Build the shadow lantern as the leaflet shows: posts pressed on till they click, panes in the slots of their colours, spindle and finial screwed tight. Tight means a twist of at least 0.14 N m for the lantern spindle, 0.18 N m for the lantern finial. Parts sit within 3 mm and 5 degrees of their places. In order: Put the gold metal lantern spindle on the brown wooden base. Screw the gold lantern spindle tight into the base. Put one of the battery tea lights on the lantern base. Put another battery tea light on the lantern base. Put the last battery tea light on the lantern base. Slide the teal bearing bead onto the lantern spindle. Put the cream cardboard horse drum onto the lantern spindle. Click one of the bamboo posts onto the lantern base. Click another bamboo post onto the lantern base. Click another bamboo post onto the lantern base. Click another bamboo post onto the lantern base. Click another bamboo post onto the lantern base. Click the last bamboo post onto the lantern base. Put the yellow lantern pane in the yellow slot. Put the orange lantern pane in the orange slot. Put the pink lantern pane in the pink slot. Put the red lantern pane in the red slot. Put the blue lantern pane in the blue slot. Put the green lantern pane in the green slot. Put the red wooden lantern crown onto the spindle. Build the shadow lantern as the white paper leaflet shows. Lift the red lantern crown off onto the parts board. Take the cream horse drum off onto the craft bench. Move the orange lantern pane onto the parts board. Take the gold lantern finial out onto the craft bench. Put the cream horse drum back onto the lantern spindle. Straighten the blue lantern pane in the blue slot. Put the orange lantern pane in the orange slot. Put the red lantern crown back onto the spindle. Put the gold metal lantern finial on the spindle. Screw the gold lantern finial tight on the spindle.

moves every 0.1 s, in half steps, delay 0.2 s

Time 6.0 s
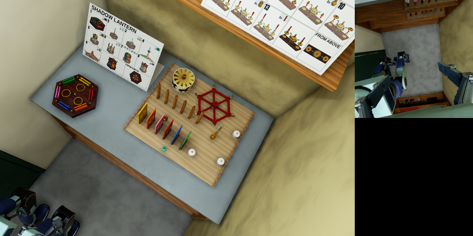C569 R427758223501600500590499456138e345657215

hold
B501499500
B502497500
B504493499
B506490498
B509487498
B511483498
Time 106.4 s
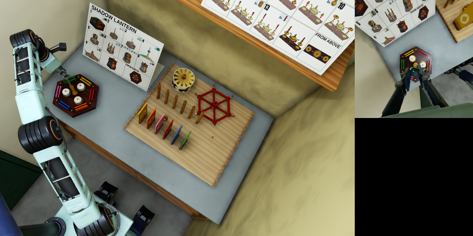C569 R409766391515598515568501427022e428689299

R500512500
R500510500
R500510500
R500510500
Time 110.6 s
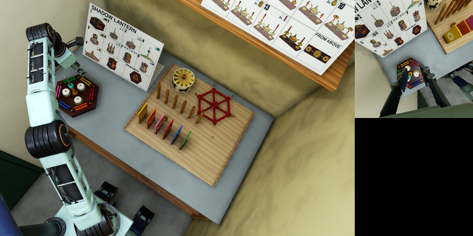C569 R435753390517597517568501427040e440678292

R628534498503500495500
R629534503503500495500
R624534507505500496500
R621532515505500496500
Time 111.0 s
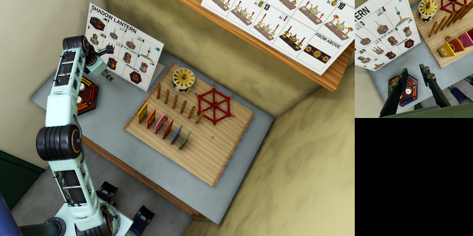C569 R463761390521596520568500427040e449675290

R623534521503500495500
R623534526503500495500e536524533
R618534530505500496500e538530538
R619534538505500496500
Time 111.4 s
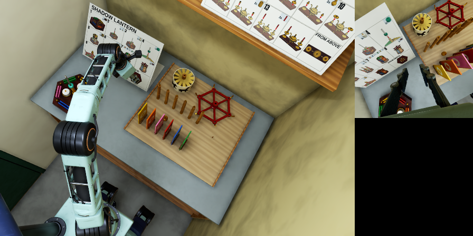C569 R490768394524595522568500427040e458678296

R620536545506500495500
R615534549
R611532552505500496500
R615534554506500495500
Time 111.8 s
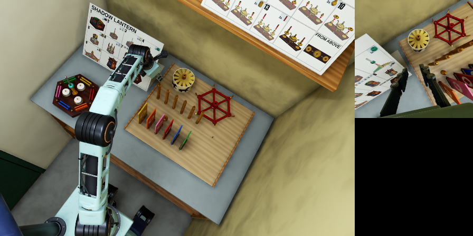C569 R516776404526593524568500427040e470689306

R613536556506498495500
R607540554506498495500
R589544545506500495500
R552548527
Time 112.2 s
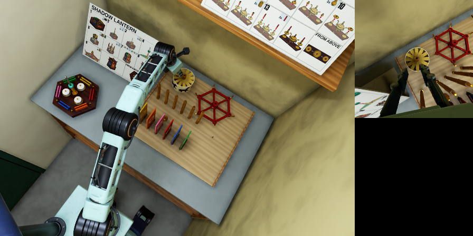C569 R541784415529592527569500427040e486710316

R519546513
R502528506
hold
hold
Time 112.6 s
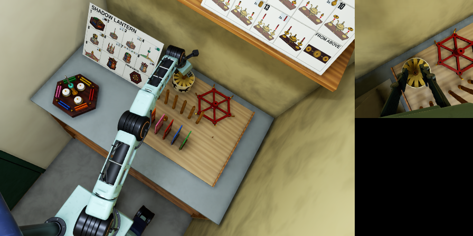C569 R548793419530591528569500427040e491722319

hold
hold
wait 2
R495520494
R492540491
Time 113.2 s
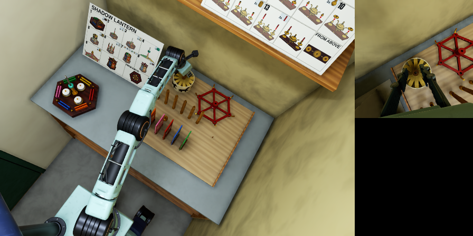C569 R548793419530591529569500427040e491722319

R495544494
R499538498
R500526500
R500508500502500499500
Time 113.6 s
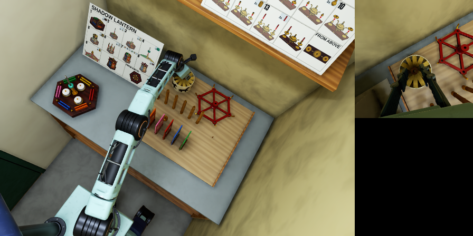C569 R547801417530591529568500427040e490721319

hold
R500500500500500500460
hold
hold
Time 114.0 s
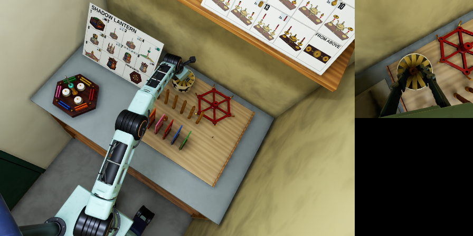C569 R547803417531591529568500427040e489721319

hold
hold
hold
hold
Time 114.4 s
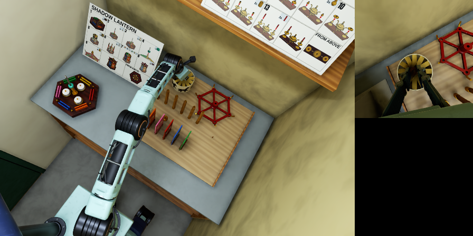C569 R547802418531591529568500427020e489721319

hold
R499470498
R499432498
R493396498
R485386495
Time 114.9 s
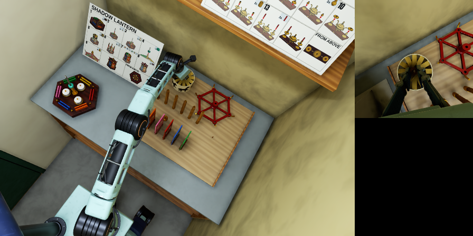C569 R547795417531590529569500427020e489718318

R467388486
R448392476
R426404466
R411418463
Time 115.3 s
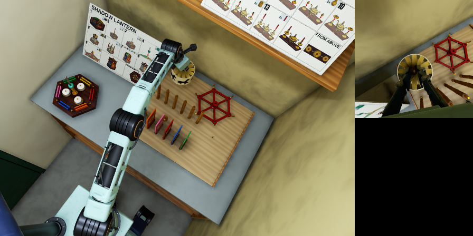C569 R540771414531590530569501427020e484703313

R401434464497502500500
R392446466
R385460470
R376470475
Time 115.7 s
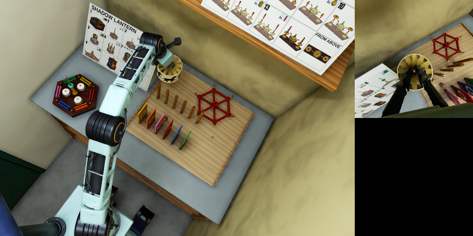C569 R519755406531590530568500427020e469685303

R372480480497500500500
R369486483
R371488484
R371486484
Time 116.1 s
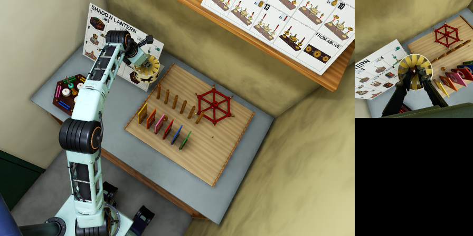C569 R490750401531590529568500427020e456677295

R371484484
R369484483
R369484483
R368484484
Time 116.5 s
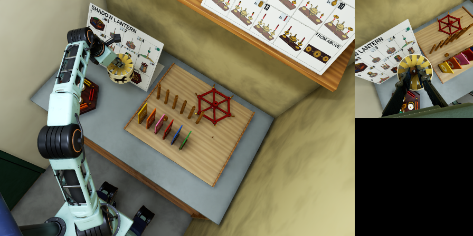C569 R462746397531591529568500427020e445675290

R369484483
R372484483
R369482483
R374486485
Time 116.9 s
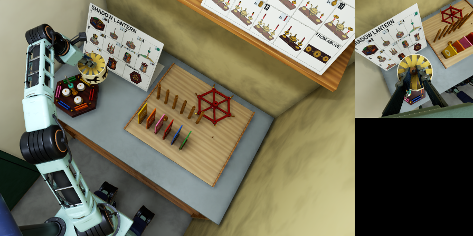C569 R433743393531591529568500427020e434678289

R395502488
R417526489500500500500
R456556495
R486578499
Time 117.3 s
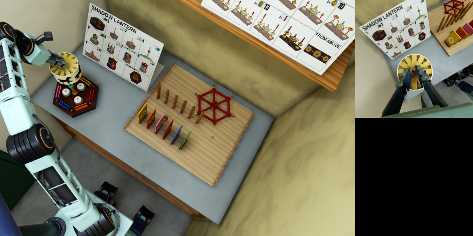C569 R409743390531591528568499427020e424684291

R503576500
R502560499
R500530500
hold
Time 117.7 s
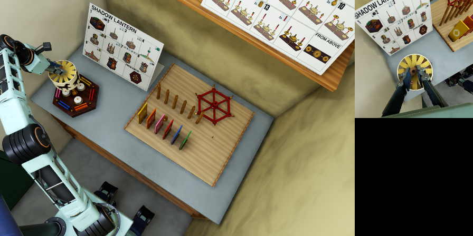C569 R407759390531591528568499427020e422686291

hold
R502500499
hold
hold
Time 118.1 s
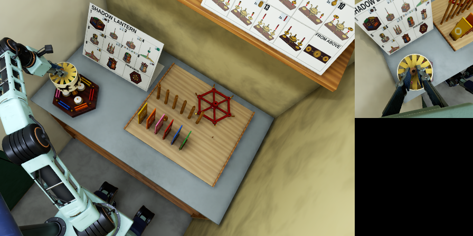C569 R407760390531591528568500427020e422686291

hold
R500502500
R500506500
R502510499503500500500
R502510499
R500508500
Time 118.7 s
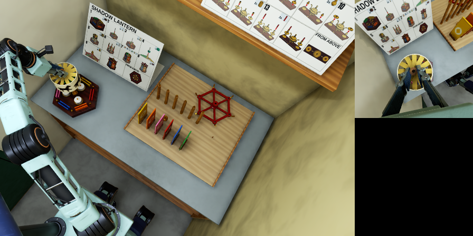C569 R407761390531591529568500427020e422685290

R500510500
R500512500
R500510500
R500510500
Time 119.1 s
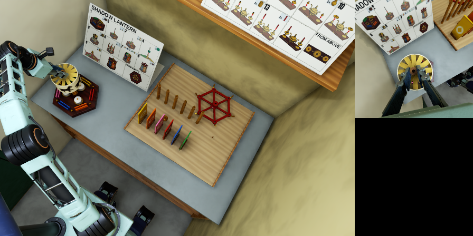C569 R407763390531590530568501427020e421685290

R500510500
R500508500
hold
hold
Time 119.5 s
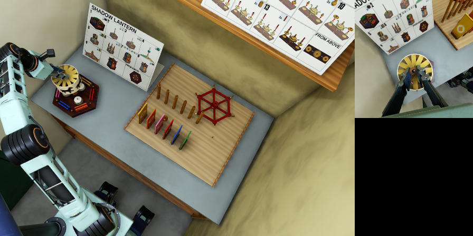C569 R407765390531590530568501427020e421686291

hold
R500520497498500501500e492506499
R500542497
R500562497
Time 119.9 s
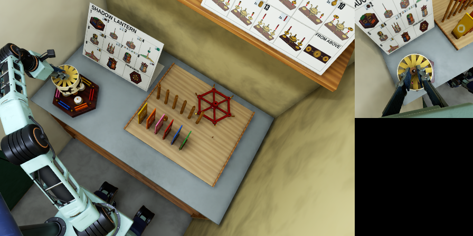C569 R407766390531590530568501427020e420686290

R500570497
R500568497
R500554497
R500532497
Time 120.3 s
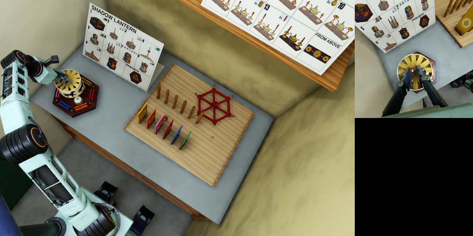C569 R407780390530591530568501427020e418690292

hold
hold
R500502497497500500518
hold
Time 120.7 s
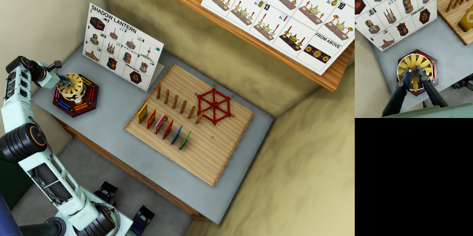C569 R407785390530591530568501427020e417691293

hold
R502502499500500500500
hold
hold
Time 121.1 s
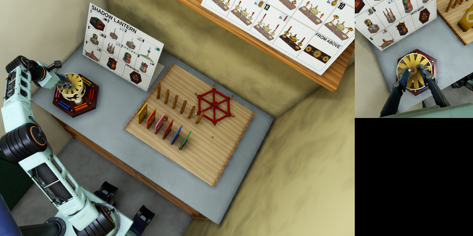C569 R407785390530591529568500427038e417691293

R500470500
R500434500
R501398502
R508390501500500500492
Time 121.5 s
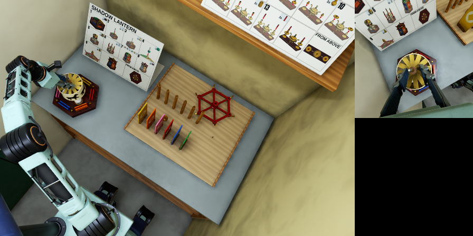C569 R407781390530591529568500427038e418689292

R534410497497504503500
R567442492495508504500
R602478489494510505500
R619506485491512508500
